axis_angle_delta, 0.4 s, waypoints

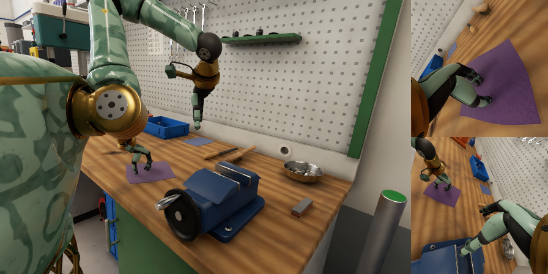R 277 -322 1132, 0 0 -100, 100 0 0, 81, tips 13 -10 103, 18 89 104, 3 90 105. L 476 -125 893, 2 3 -100, -78 62 0, 36, tips 12 -15 104, 18 -64 105, 4 -64 105. Camera -299 -312 1254, 96 -6 -27, -4 -100 6

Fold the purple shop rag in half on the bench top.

right position: 0.0 0.0 0.0; rotation: -0.64 -0.76 -0.05 0.1
left position: -6.0 0.5 -0.2; rotation: 0.03 0.01 1.00 9.8; gripper: 3.6; thumb: 0.0 0.0 0.0; index: 0.0 0.0 0.1; middle: 0.0 0.1 0.0
